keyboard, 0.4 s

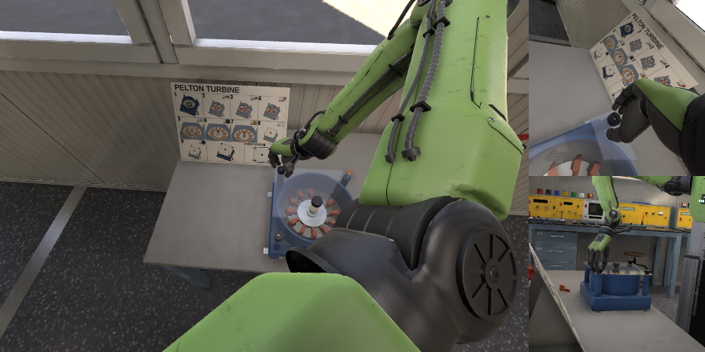R 54 582 401, 4 100 -6, -58 7 81, 38, tips 15 20 124, 24 73 126, 6 73 126, -10 40 66. Base. Head -37 57. Camera 757, 0 84 54, 100 0 0

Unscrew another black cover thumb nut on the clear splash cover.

> i2 e12 j1 x1
